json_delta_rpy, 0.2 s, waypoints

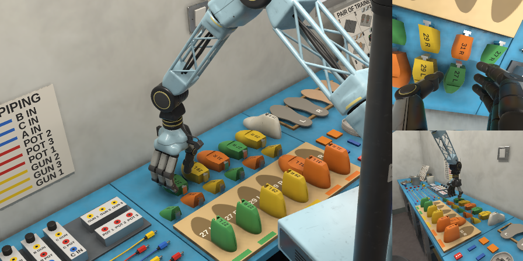R 731 229 67, -1 3 -100, -41 91 3, 69, tips 0 -43 176, 30 50 178, 0 49 178, -30 49 178. Camera -557 700 1067, 78 -33 -53, -44 -89 -9

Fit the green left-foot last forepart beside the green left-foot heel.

{"arm": {"position": {"x": 0.1, "y": 0.3, "z": -1.1}, "thumb": {"thumb_x": 0.0, "thumb_y": 0.2, "thumb_z": 0.0}, "index": {"index_x": 0.0, "index_y": 0.1, "index_z": -0.1}, "middle": {"middle_x": 0.0, "middle_y": 0.7, "middle_z": 0.8}, "ring": {"ring_x": 0.0, "ring_y": -0.1, "ring_z": -0.1}}}
